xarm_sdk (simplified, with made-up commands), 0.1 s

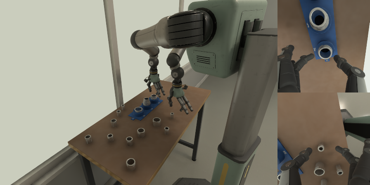R 286 -26 86, -2 0 -100, -100 0 2, 64, tips 0 -42 145, 23 102 129, 0 40 146, -23 102 129. L 536 -65 98, -1 1 -100, 100 0 -1, 54, tips 0 37 145, 23 -85 142, 0 -34 146, -23 -88 141. Base. Camera -272 716 645, 71 -55 -44, -63 -77 -5
right.set_servo_cartesian([286.4, -25.5, 85.5, 178.9, -0.2, -90.2])
right.set_gripper_position(430)
right.move_thumb(0.0, -41.6, 144.6)
right.move_index(23.0, 102.4, 129.1)
right.move_middle(0.0, 39.9, 146.2)
right.move_ring(-23.0, 102.5, 129.1)
left.set_servo_cartesian([535.8, -64.7, 98.4, -179.3, -0.5, 90.2])
left.set_gripper_position(361)
left.move_thumb(0.0, 37.0, 144.8)
left.move_index(23.0, -84.6, 141.8)
left.move_middle(0.0, -34.3, 146.2)
left.move_ring(-23.0, -87.6, 141.0)
base.move(0.0, 0.0, 0.0)

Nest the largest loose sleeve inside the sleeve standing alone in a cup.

right.set_servo_cartesian([286.3, -25.3, 85.6, 178.9, -0.2, -90.2])
right.set_gripper_position(434)
right.move_thumb(0.0, -42.0, 144.6)
right.move_index(23.0, 102.6, 128.8)
right.move_middle(0.0, 39.8, 146.3)
right.move_ring(-23.0, 102.7, 128.8)
left.set_servo_cartesian([516.0, -38.6, 115.4, -179.2, -0.5, 90.2])
left.set_gripper_position(379)
left.move_thumb(0.0, 38.3, 144.9)
left.move_index(23.0, -97.5, 132.8)
left.move_middle(0.0, -35.8, 146.2)
left.move_ring(-23.0, -98.6, 133.0)
base.move(0.2, 0.0, 0.0)
